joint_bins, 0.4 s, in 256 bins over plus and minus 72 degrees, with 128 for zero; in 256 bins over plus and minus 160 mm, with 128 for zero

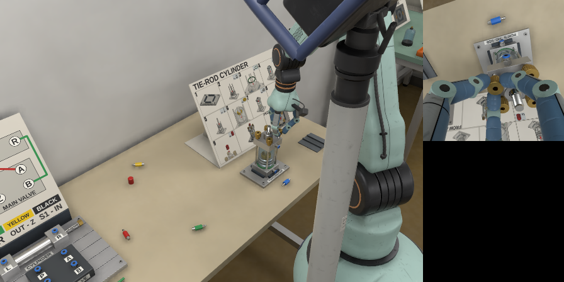R joints 19 16 119 2 42 -74, 389 -133 173, 0 0 -100, 60 80 0, 14, tips 0 -13 146, 14 9 146, -13 8 146. Torso joints 320. Base. Camera -307 653 916, 64 -47 -61, -60 -80 0

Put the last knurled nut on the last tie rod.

128 130 128 128 126 128 1 128 126 129 131 129 130 125 129 129 128 128 128 128
